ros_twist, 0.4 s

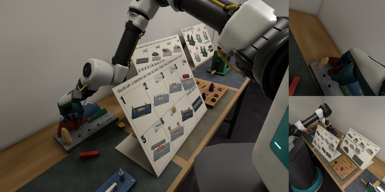R 530 -329 979, 9 -1 -100, 99 -13 9, 10, tips 16 30 125, 15 64 125, 6 45 62, -10 43 56, -22 42 51. Base. Camera 253 117 1345, 3 -85 -52, -100 -1 -4

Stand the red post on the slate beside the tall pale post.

twist: {linear: {x: -0.006, y: 0.008, z: -0.047}, angular: {x: -0.01, y: 0.03, z: 0.05}}
gripper: {position: 0.000}
thumb: {thumb_x: 0.000, thumb_y: 0.000, thumb_z: 0.000}
index: {index_x: 0.000, index_y: 0.000, index_z: 0.000}
middle: {middle_x: 0.000, middle_y: 0.000, middle_z: 0.000}
ring: {ring_x: 0.000, ring_y: 0.000, ring_z: 0.000}
little: {little_x: 0.000, little_y: 0.000, little_z: 0.000}
cmd_vel: {linear: {x: 0.000, y: 0.000}, angular: {z: 0.000}}
